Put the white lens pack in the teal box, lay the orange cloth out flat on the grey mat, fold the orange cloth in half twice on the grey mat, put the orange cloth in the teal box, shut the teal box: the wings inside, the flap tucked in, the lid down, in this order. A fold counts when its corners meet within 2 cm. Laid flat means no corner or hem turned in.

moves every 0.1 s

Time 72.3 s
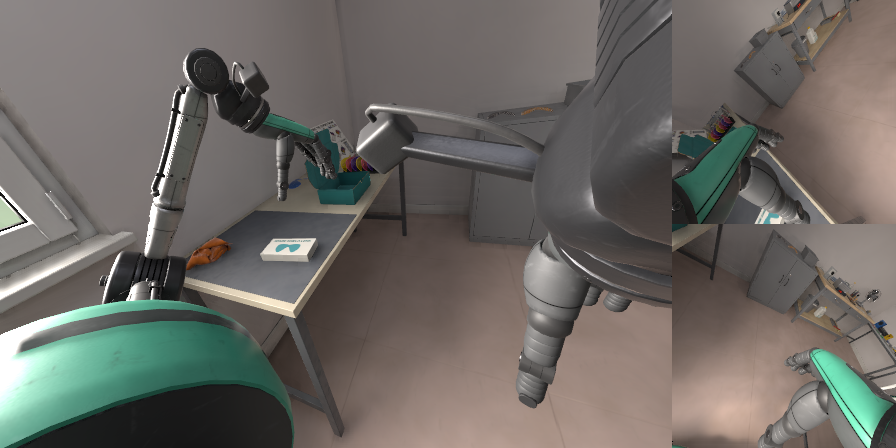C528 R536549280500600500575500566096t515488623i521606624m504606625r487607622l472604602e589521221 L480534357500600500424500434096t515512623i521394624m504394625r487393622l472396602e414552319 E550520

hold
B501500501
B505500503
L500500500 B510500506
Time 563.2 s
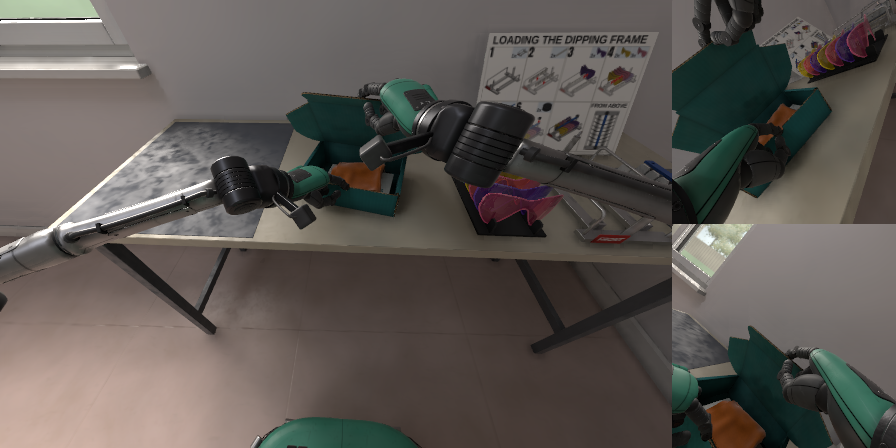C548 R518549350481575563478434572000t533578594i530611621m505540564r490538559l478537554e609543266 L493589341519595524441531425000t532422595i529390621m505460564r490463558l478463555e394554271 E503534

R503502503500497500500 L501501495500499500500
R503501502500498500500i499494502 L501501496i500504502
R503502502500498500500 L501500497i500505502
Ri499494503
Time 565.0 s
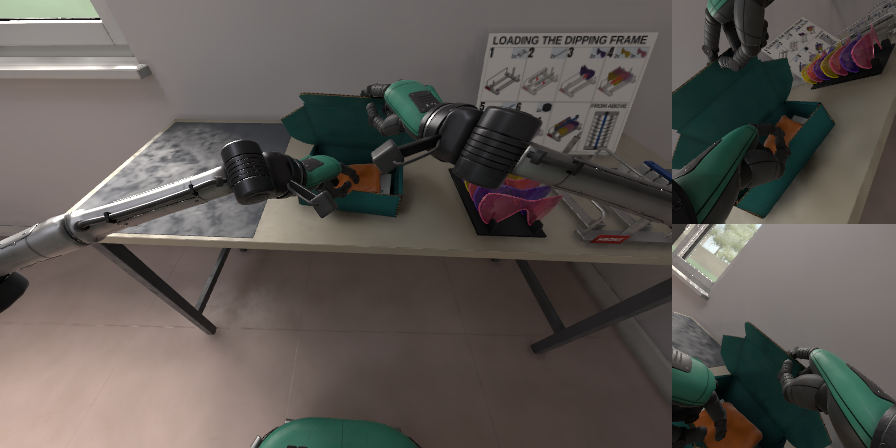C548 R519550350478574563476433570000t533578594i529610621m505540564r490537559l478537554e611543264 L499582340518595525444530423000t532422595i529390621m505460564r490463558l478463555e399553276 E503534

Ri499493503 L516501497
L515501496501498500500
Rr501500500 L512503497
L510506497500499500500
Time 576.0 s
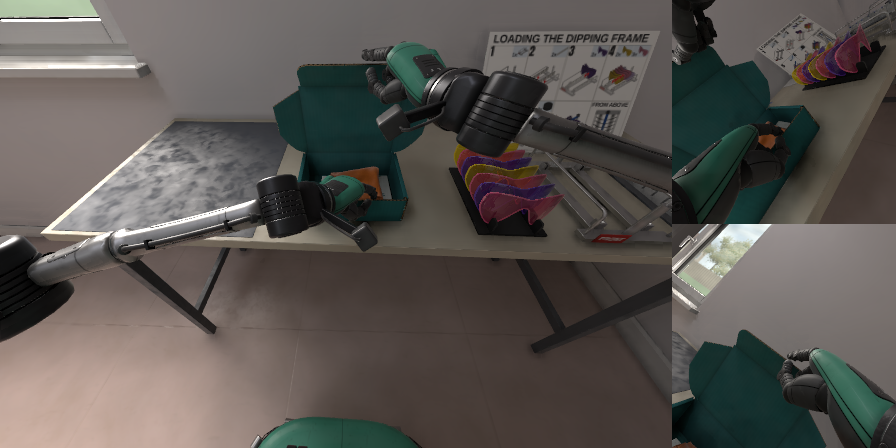C548 R518540358473567570477426563000t533578595i523619618m505541565r490538559l478537554e610539266 L508587332516595526449531420000t532422595i529390621m505460564r490462558l478463555e405559278 E503534

R500508502
R500508500e500501499
R500509498i500502499
R500509498i500505497
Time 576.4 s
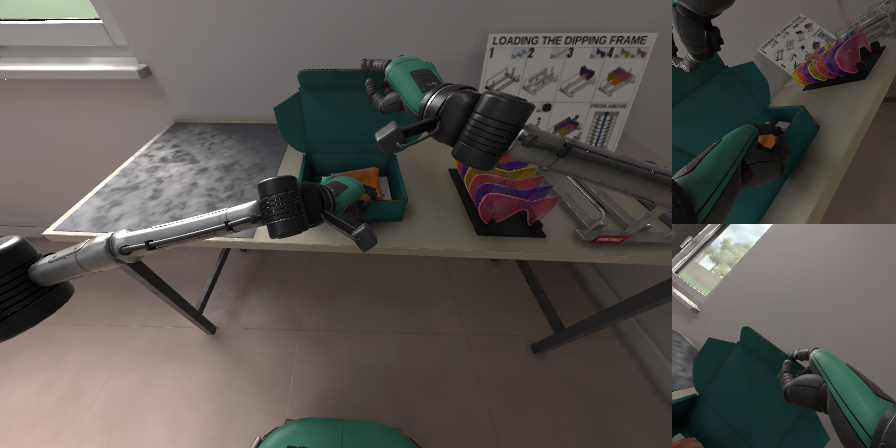C548 R518543358473566570477425562000t533578595i523621617m505541565r490538559l478537554e610540266 L508588332516595526449531420000t532422595i529390621m505460564r490462558l478463555e405559279 E503534

R500511500
R501510502499499499500i501503498
R501510502499498499500i501499501
R501510502i501496503
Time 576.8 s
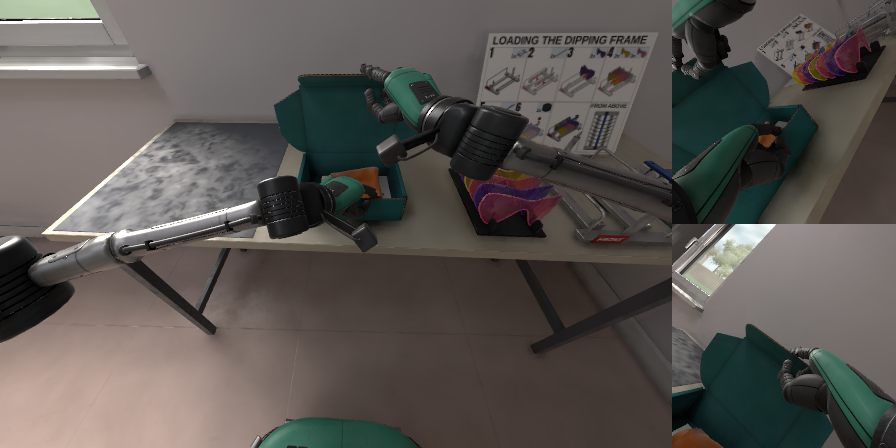C548 R518547358472566569475425562000t533578595i523627613m505541565r490538559l478537554e610542265 L508588332516595526449531420000t532422595i529390621m505460564r490462558l478463555e405559279 E503534

R501511503499498500500
R501511503498497499500
R502510503497498499500
R501509504498498499500
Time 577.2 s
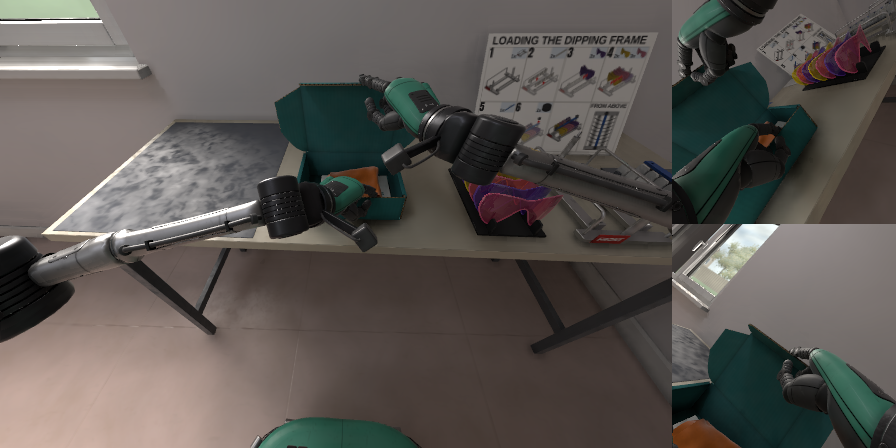C548 R518550359470567568473426562000t533578595i524626614m505541565r490538559l478537554e611543265 L508587332517595526449531420000t532422595i529390621m505460564r490462558l478463555e405559279 E503534

R501510505498498499500
R501510506498498499500
R501510507497498499500
R501509507497497499500
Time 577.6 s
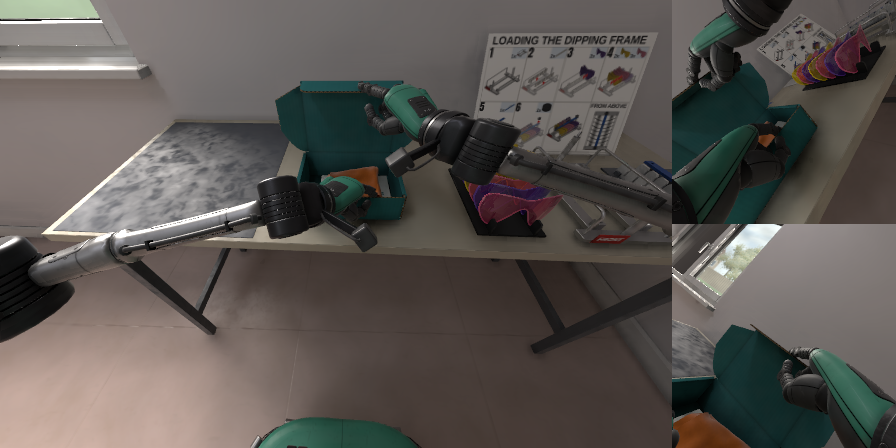C548 R519554361469569565470428562000t533578595i524626613m505541565r490538559l478537554e611544265 L508588332517595526449531420000t532422595i529390621m505460564r490462558l478463555e405559279 E503534

R502508508497497499500
R502508508497497498500
R501508508497497498500 Li501500501
R502508508497497499500
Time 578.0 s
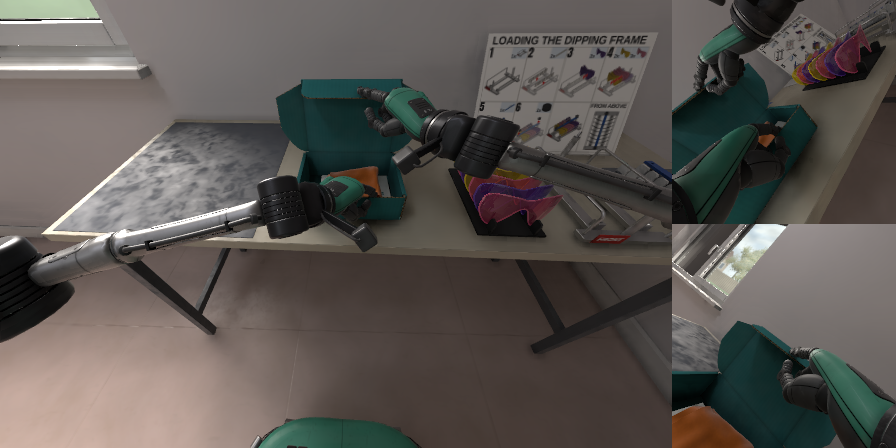C548 R519556364466571562466430562000t533578595i524627613m505541565r490538559l478537554e610542265 L508587332517595526449531420000t532422595i529389621m505460564r490462558l478463555e405559279 E503534

R502507509498498499500 Li501501501
R501506508498498499500 Li500499500
R501506507 Li500500499
R501505505498499499500 Li500501500
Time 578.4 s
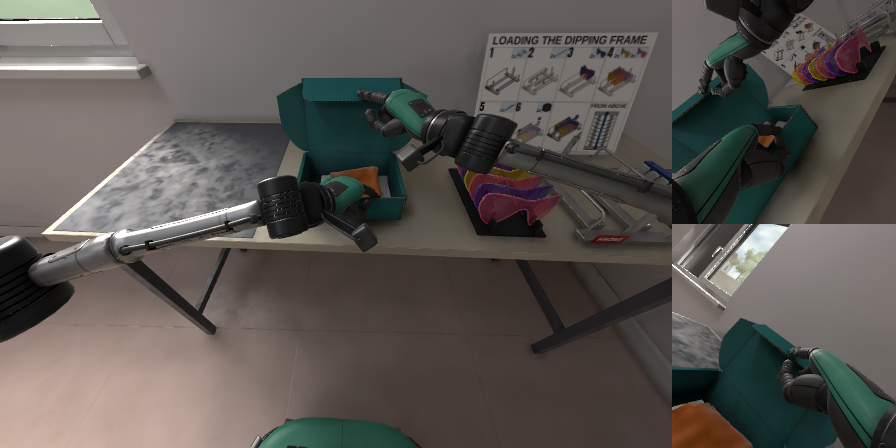C548 R520558366465572560464430562000t533578595i524627613m505541565r490538559l478537554e610542266 L508588332517595526449531420000t532422595i529388621m505460564r490462558l478463555e405559279 E503534

R500504503 Li500501500
R500503502 Li500503501
Li500503501
hold
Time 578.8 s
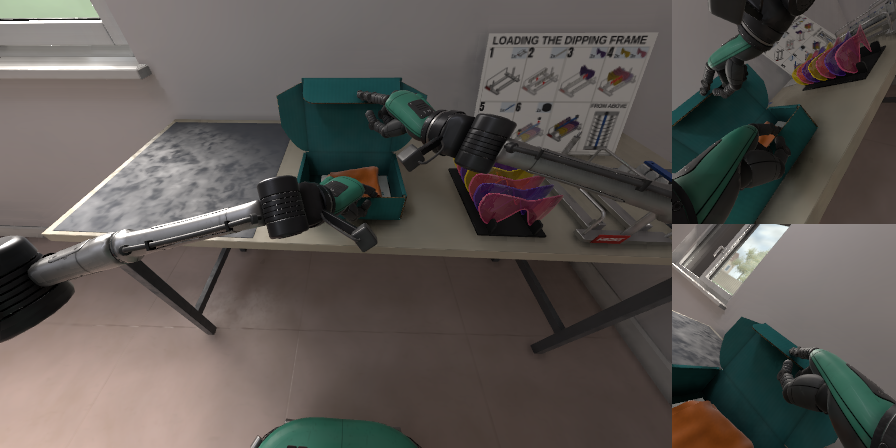C548 R520559367465572560464431562000t533578595i524627613m505541565r490538559l478537554e610541266 L508588332517595526449531420000t532422595i529390621m505460564r490462558l478463555e405559279 E503534

Li500502501
hold
hold
Li500502500
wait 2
R499504502
R499506502
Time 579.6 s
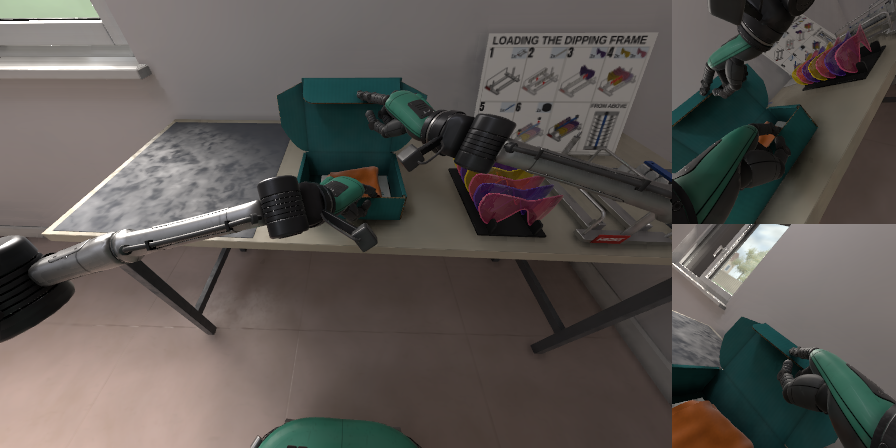C548 R520559367465572560464431562000t533578595i524627613m505541565r490538559l478537554e609542267 L508588332516595526449531420000t532422595i529391621m505460564r490462558l478463555e405559279 E503534

R500507502
R500507502
R500506502
R501506503
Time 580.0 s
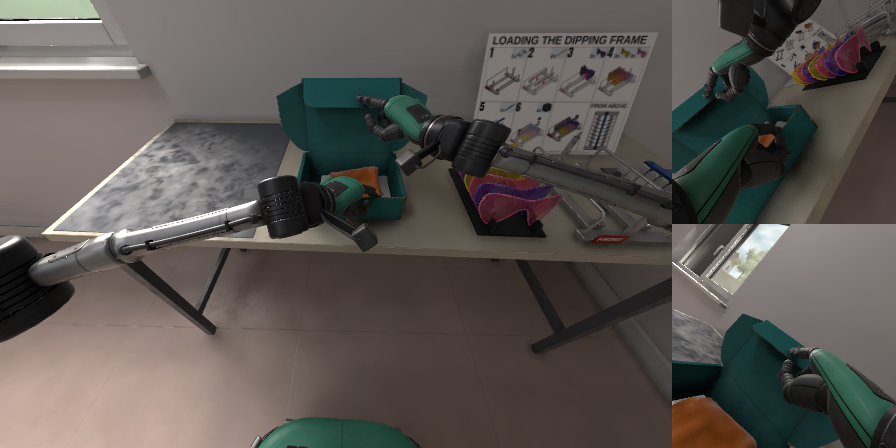C548 R520561367465572560464431562000t533578595i524627613m505541565r490538559l478537554e609543267 L508588332516595526449531420000t532422595i529391621m505460564r490462558l478463555e405559279 E503534

R501507504 Li500501501
R501507504
Li500501501
Li500501500
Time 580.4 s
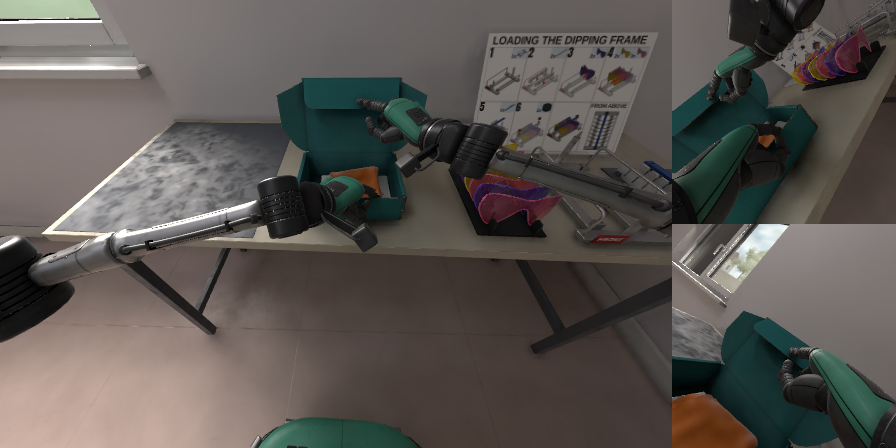C548 R520563369465572560464431562000t533578595i525627613m505541565r490538559l478537554e609544267 L508588332517595526449531420000t532422595i529391622m505460564r490462558l478463555e405559279 E503534

Li500501500
Li500499500
Li500499500
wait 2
R500499500 Li500501500
R500496498
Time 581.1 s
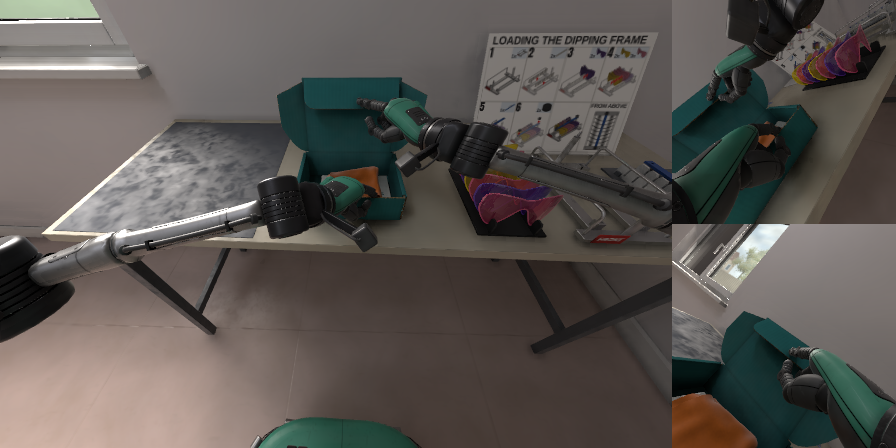C548 R520562368465572559463431562000t533578595i525626614m505541565r490538559l478537554e609544267 L508588332517595526449531420000t532422595i529390621m505460564r490462558l478463555e405559278 E503534

R499493496e503490499
R499491494
R500487492i500498501
R501485490
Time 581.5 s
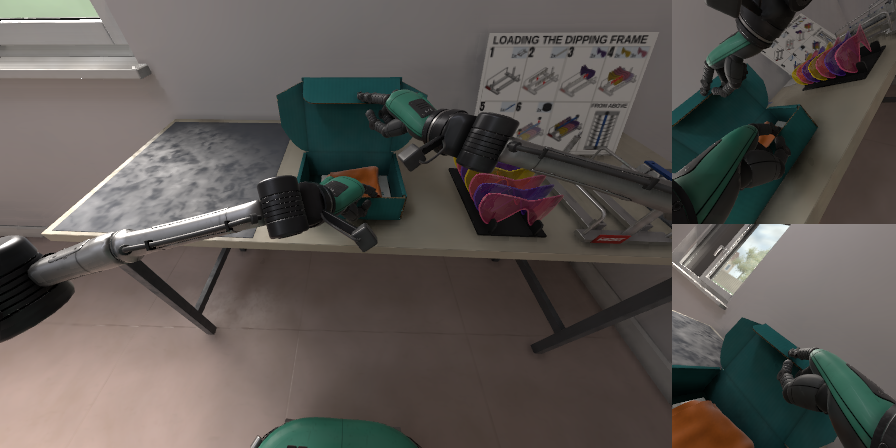C548 R520557365465573559463431563000t533578595i525623616m505541565r490538559l478537554e610540266 L508588332517595526449531420000t532422595i529390621m505460564r490462558l478463555e405559278 E503534

R501484490i501498501
R502485489
R502487488i501500500
R503489487i501500500
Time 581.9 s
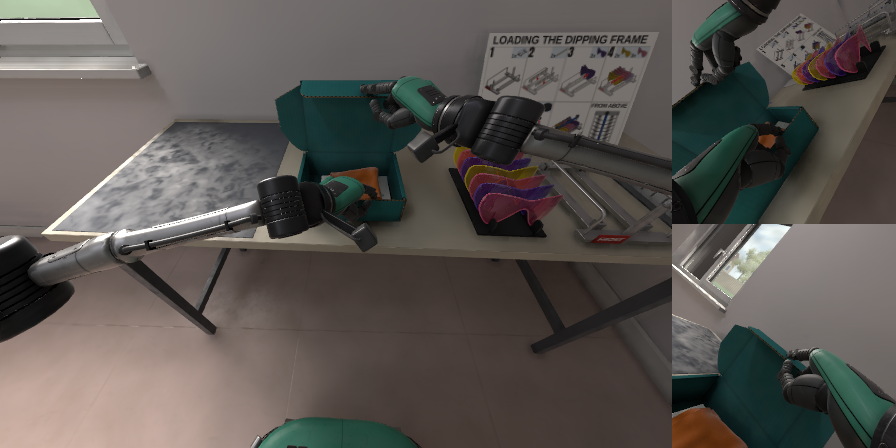C548 R521551360465573559463431563000t533578595i526619618m505541565r490538559l478537554e613536263 L508588332517595526449531420000t532422595i529390621m505460564r490462558l478463555e405559278 E503534

R503492487
R503493488i500499500
R502495491
R502497493
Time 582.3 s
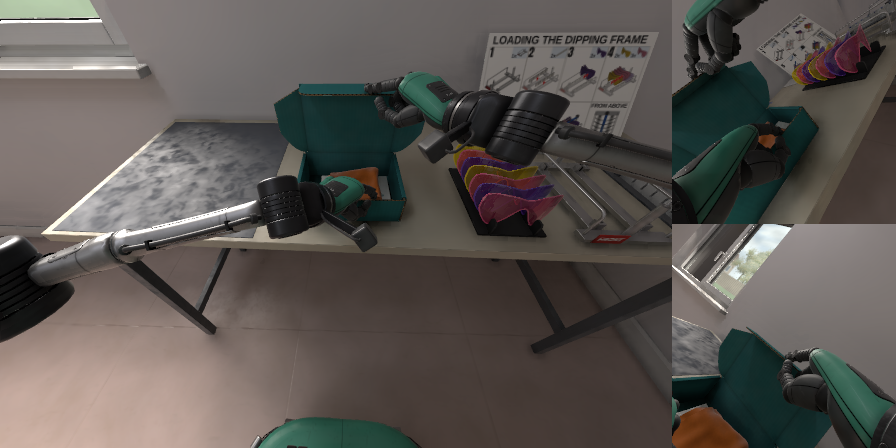C548 R522549355466573559463432563000t533578595i526615620m505541565r490538559l478537554e615535260 L508588332517595526449531420000t532422595i529390621m505460564r490462558l478463555e405559278 E503534

R501498496
hold
hold
hold
R500499499i502491503m500499499 L500499500
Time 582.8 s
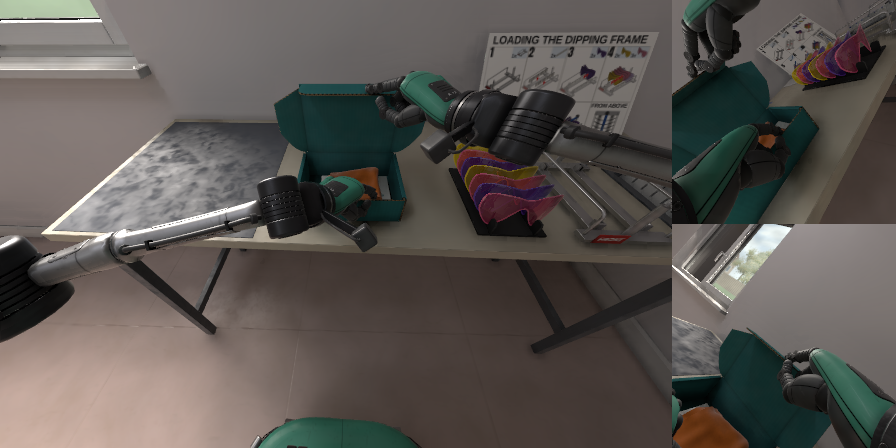C548 R523548355465573559463432563000t533578595i526614621m505541565r490538559l478537554e616535259 L508588332516595526449531420000t532422595i529390621m505460564r490462558l478463555e405559278 E503534

R500497498i503496501 L500497501
R501496497i503497500 L500495501
R502496497i503501497 L500493501
R503496496500499500500i502503497 L500492501500500499500
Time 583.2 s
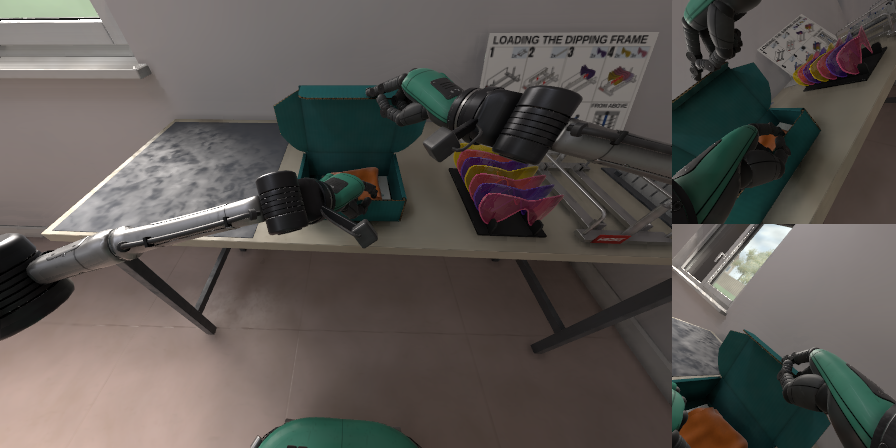C548 R523547354466573559463432563000t533578595i529607624m505540564r490538559l478537554e616534258 L508586333516595526449531420000t532422595i529390621m505460564r490462558l478463555e405558279 E503534

R504496495i500503498 L500491501
R506496494i499503499 L499491500
R508497493 L498491500501500500500
R510498493 L498491500
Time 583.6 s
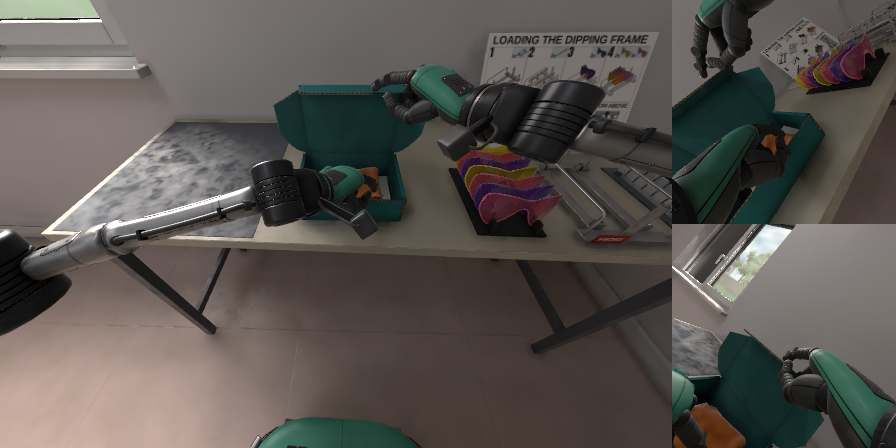C548 R526546351465573559463432563000t533578595i529610622m505540564r490538559l478537554e619533255 L508582333517595526449532420000t532422595i529390621m505460564r490462558l478463555e404557279 E503534

R511499494 L497491500501500499500
R513500493499499500500 L492491499503500498500
R515501492 L486491498504500497500
R518501491 L479490498504500497500e477491485
